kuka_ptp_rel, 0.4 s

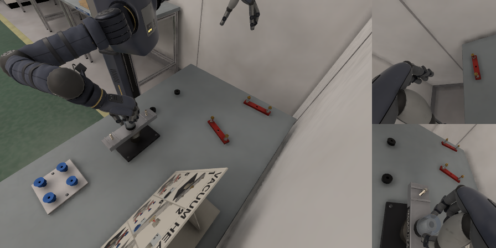R joints 103 135 -89 119 115 -78 -49, 221 -506 126, 0 0 -100, 83 55 0, 19, tips 15 21 124, 15 66 125, 6 44 64, -10 41 57, -21 40 52. L joints 111 4 -79 85 -107 98 -102, 523 -84 313, 0 0 -100, -100 0 0, 96, tips 15 12 123, 21 -106 124, 4 -106 125, -13 -107 122, -28 -104 102. Torso joints 622. Base. Camera 487 -830 587, -12 61 -78, 97 23 3

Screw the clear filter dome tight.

R: PTP_REL {A1 -1.71, A2 3.21, A3 0.73, A4 4.05, A5 -4.50, A6 6.20, A7 10.59}
R: GRIP(3.9)
R: SET_middle({middle_x 0.1, middle_y 1.0, middle_z -1.6})
L: PTP_REL {A1 -0.01, A2 -0.15, A3 -0.05, A4 -0.21, A5 -0.03, A6 -0.03, A7 -0.06}
